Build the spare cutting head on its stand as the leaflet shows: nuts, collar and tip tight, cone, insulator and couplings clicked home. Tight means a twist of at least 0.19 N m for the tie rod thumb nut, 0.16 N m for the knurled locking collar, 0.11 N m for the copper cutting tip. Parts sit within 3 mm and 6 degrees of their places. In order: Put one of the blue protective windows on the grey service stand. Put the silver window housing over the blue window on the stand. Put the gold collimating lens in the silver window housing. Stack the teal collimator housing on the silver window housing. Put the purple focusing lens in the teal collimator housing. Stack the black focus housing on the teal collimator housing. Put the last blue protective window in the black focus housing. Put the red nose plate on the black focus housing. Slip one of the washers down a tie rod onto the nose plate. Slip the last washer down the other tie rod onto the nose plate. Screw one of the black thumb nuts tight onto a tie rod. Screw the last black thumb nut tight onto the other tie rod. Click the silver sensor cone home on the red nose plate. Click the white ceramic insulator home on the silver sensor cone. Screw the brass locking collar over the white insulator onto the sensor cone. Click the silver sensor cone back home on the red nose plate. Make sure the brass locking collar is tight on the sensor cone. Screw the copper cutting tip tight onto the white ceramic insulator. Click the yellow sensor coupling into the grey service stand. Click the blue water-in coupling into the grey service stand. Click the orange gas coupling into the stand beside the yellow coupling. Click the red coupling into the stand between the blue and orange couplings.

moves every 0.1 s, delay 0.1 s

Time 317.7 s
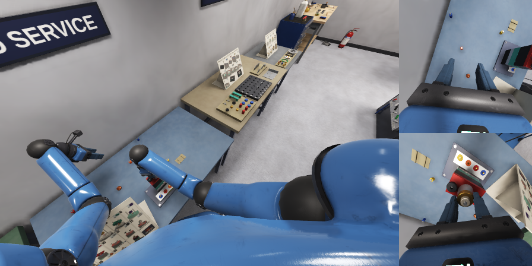C554 R437681317498600501481501402037e507638279 L362663337520591537587501451051e406636265

R502500499499555500500
R502500499499555500500
R502500499499555500500
R502500499499555501500
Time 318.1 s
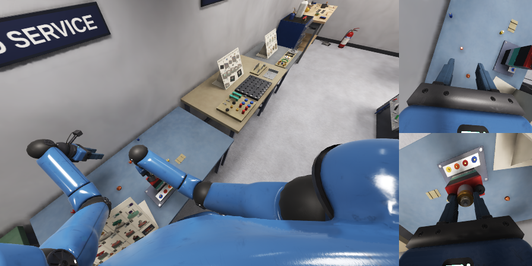C554 R437681317499600502414500449037e507638279 L362663337520591537587500451051e406636265

R502500499499555501500
R501500499499555501500
R501500499499555501500
R501500499499555501500
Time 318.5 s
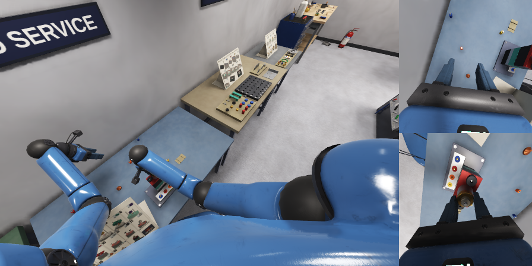C554 R437681317499600502405498531037e507638279 L362663337520591537587501451051e406636265

R501500499499555501500
R501500499499555501500
R501500499499555501500
R501500499499555501500
